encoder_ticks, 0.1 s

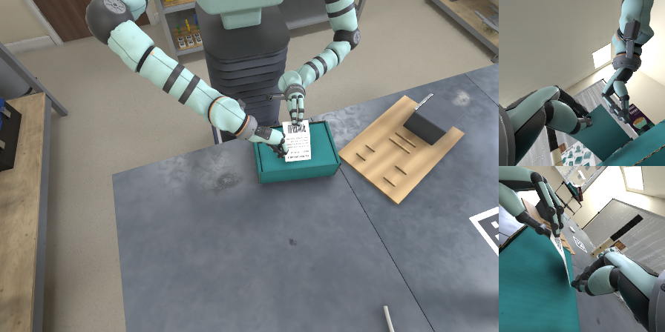R joints 95 44 -108 86 36 2 60, 581 -16 872, 17 29 -94, 48 81 34, 0, tips 11 42 103, 18 39 104, 3 41 105. L joints 27 28 -56 103 -70 -64 132, 510 49 897, 93 -25 -26, -28 -3 -96, 0, tips 12 -34 104, 17 -43 105, 3 -43 105. Torso joints 227. Base. Camera 928 -170 1483, -47 9 -88, 22 97 -2
3125,2554,823,3025,2455,2073,2732,0,11,42,103,18,39,104,3,41,105,2354,2371,1409,3218,1250,1315,3545,0,12,-34,104,17,-43,105,3,-43,105,227,0,0,2048

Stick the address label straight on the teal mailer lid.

3125,2554,823,3025,2455,2073,2732,0,13,40,104,18,40,105,4,40,105,2364,2387,1399,3218,1247,1329,3527,0,13,-45,100,17,-36,102,4,-38,103,227,0,0,2048
